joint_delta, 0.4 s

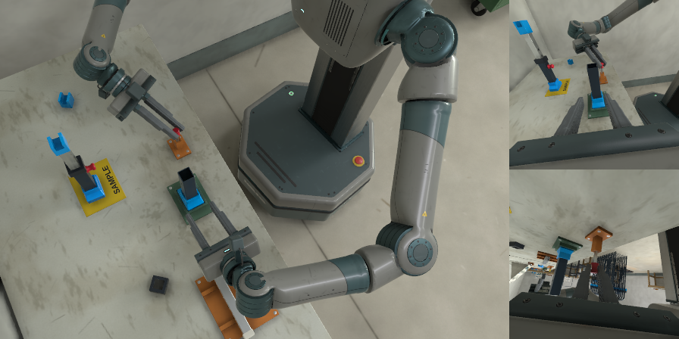R joints 55 41 -61 96 -60 71 -70, 541 -69 855, -29 81 -50, -94 -34 0, 17. L joints 56 43 -53 81 123 -78 -75, 631 157 885, -16 -87 -47, -98 18 0, 50. Torso joints 630. Base. Camera 792 446 1914, -29 -27 -92, -76 65 6

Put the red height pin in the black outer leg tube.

R579491466551441523538483 L592515421520374461573502
